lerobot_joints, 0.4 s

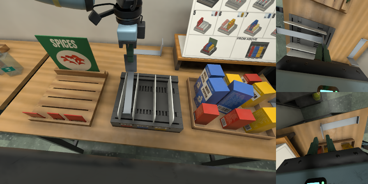R joints 130 71 -98 73 93 -94 93, 511 -577 952, 0 0 -100, -100 2 0, 26. L joints 144 17 -107 86 -65 83 -24, 525 59 1014, 0 0 -100, 100 4 0, 3. Torso joints 384. Base. Camera 195 6 1276, 58 5 -81, 8 -100 0
{"right_j1.pos": 130.4, "right_j2.pos": 70.7, "right_j3.pos": -98.3, "right_j4.pos": 72.7, "right_j5.pos": 92.7, "right_j6.pos": -93.9, "right_j7.pos": 92.7, "right_grip.pos": 24, "left_j1.pos": 144.2, "left_j2.pos": 17.0, "left_j3.pos": -107.4, "left_j4.pos": 86.3, "left_j5.pos": -64.8, "left_j6.pos": 83.1, "left_j7.pos": -23.6, "left_grip.pos": 3, "t1.pos": 384.0, "forward.pos": 0.0, "left.pos": 0.0, "turn_left.pos": 0.0}

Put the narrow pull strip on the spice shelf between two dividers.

{"right_j1.pos": 130.4, "right_j2.pos": 70.7, "right_j3.pos": -98.3, "right_j4.pos": 72.7, "right_j5.pos": 92.7, "right_j6.pos": -93.9, "right_j7.pos": 92.7, "right_grip.pos": 24, "left_j1.pos": 142.8, "left_j2.pos": 17.2, "left_j3.pos": -107.6, "left_j4.pos": 87.9, "left_j5.pos": -66.2, "left_j6.pos": 81.8, "left_j7.pos": -25.2, "left_grip.pos": 0, "t1.pos": 384.0, "forward.pos": 0.0, "left.pos": -0.1, "turn_left.pos": 0.0}
